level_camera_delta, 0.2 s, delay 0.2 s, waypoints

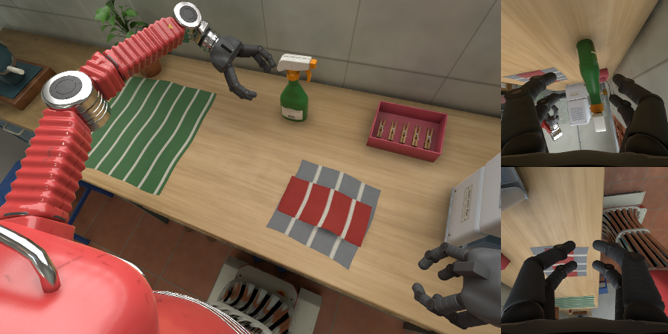R 225 536 36, -27 96 12, -47 -2 -88, 25, tips 18 -21 146, 18 20 146, -18 20 147, -18 -20 147. L -65 553 560, 71 61 -35, 55 -19 81, 84, tips 19 50 147, 18 -50 147, -18 -50 147, -18 50 147. Camera 687, -14 88 46, 99 16 0

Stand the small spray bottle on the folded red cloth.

R500500501501500500501t500500500i500501500m500501500r500499500 L517515511478486505501t500500500i500501500m500499500r500500500
